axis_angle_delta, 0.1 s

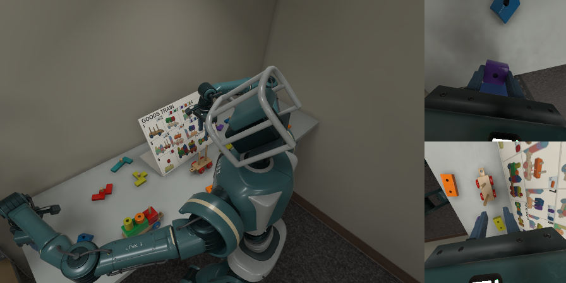R 370 -229 210, 0 0 -100, 98 -22 0, 34. L 554 478 76, 0 0 -100, -76 66 0, 44. Base. Camera -111 532 938, 37 -65 -66, -83 -55 8

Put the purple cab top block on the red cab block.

right position: 0.0 0.0 0.0
left position: -2.7 -3.7 2.7; rotation: 0.00 0.01 1.00 3.9; gripper: 3.5
base: 0.0 0.0 0.0
